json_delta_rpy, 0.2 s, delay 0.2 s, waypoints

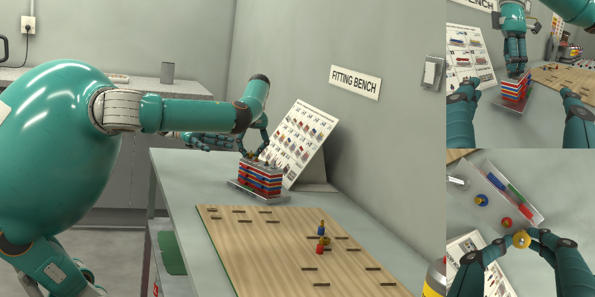R 629 -84 127, 1 0 -100, -78 62 0, 22, tips 0 -20 145, 12 18 147, -12 19 146. L 556 10 129, 42 -90 -9, -91 -42 0, 126, tips 0 75 145, 12 -74 147, -12 -74 147. Base. Camera -487 -1551 583, 55 80 -24, 84 -54 11

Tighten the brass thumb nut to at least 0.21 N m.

{"right": {"position": {"x": 0.0, "y": -0.4, "z": 0.5}, "rotation": {"roll": 0.0, "pitch": 0.3, "yaw": -21.6}, "grip": 0.19, "thumb": {"thumb_x": 0.0, "thumb_y": -1.8, "thumb_z": 0.1}, "index": {"index_x": 0.0, "index_y": 1.9, "index_z": 0.0}, "middle": {"middle_x": 0.0, "middle_y": 1.5, "middle_z": 0.0}}, "left": {"position": {"x": 0.7, "y": 0.0, "z": -0.1}}, "base": {"forward": 0.1, "left": 0.2, "turn_left": 0.0}}
